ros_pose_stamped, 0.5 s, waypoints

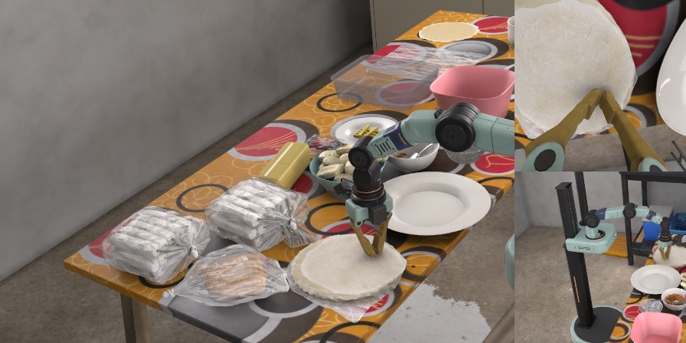R 459 69 768, 0 0 -100, -49 -87 0, 0. Camera -365 1246 1755, 61 -64 -47, -77 -63 -14
pose: {position: {x: 0.4589, y: 0.0692, z: 0.7684}, orientation: {x: -0.967, y: 0.253, z: -0.001, w: 0.000}}
gripper: {position: 0.0001}

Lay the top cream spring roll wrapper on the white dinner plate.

pose: {position: {x: 0.4577, y: 0.0671, z: 0.7685}, orientation: {x: -0.968, y: 0.252, z: 0.001, w: 0.002}}
gripper: {position: 0.0005}
